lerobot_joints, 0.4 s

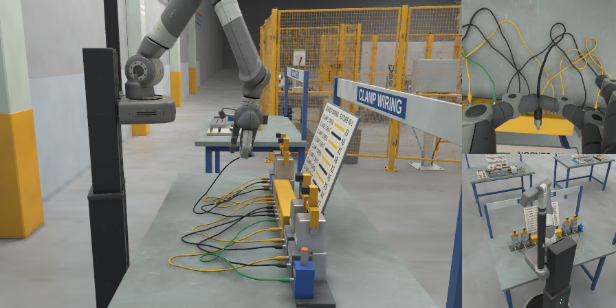R joints 22 30 -18 123 1 43 -142, 378 -252 1075, -12 6 -99, 14 99 5, 0, tips 0 -12 157, 30 95 176, 0 9 160, -30 95 176. Torso joints 972. Base. Camera 60 -1640 1409, 19 96 -22, 98 -19 0
{"j1.pos": 22.0, "j2.pos": 30.1, "j3.pos": -17.8, "j4.pos": 122.8, "j5.pos": 1.5, "j6.pos": 42.7, "j7.pos": -141.6, "grip.pos": 0, "thumb_x.pos": 0.0, "thumb_y.pos": -12.4, "thumb_z.pos": 157.3, "index_x.pos": 30.3, "index_y.pos": 95.2, "index_z.pos": 175.8, "middle_x.pos": 0.0, "middle_y.pos": 8.6, "middle_z.pos": 159.7, "ring_x.pos": -30.3, "ring_y.pos": 94.6, "ring_z.pos": 175.9, "t1.pos": 971.8, "forward.pos": 0.0, "left.pos": 0.0, "turn_left.pos": 0.0}

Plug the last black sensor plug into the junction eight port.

{"j1.pos": 33.2, "j2.pos": 43.0, "j3.pos": -15.8, "j4.pos": 113.2, "j5.pos": 5.7, "j6.pos": 38.3, "j7.pos": -151.0, "grip.pos": 0, "thumb_x.pos": 0.0, "thumb_y.pos": -8.8, "thumb_z.pos": 155.4, "index_x.pos": 30.3, "index_y.pos": 95.5, "index_z.pos": 176.1, "middle_x.pos": 0.0, "middle_y.pos": 1.7, "middle_z.pos": 155.8, "ring_x.pos": -30.3, "ring_y.pos": 94.5, "ring_z.pos": 175.9, "t1.pos": 972.9, "forward.pos": 0.0, "left.pos": 0.0, "turn_left.pos": 0.0}
